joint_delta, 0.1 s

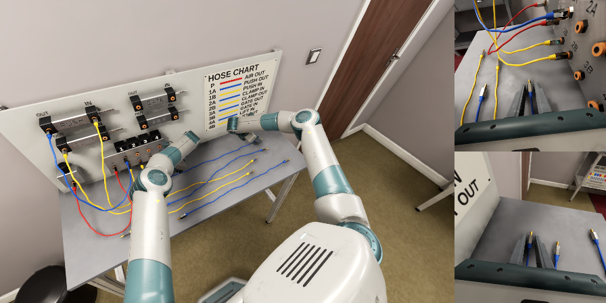R joints 95 35 -126 73 -112 89 -47, 711 -511 17, 1 -71 -71, -100 -1 0, 23. L joints 88 -12 -123 41 -94 103 -38, 715 81 17, 0 71 -70, 100 0 0, 23. Torso joints 682. Base. Camera 111 124 868, 54 -38 -75, -52 -85 6

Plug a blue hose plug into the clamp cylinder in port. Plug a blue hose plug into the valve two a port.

R497499500496501497498500 L497499499497499497498501
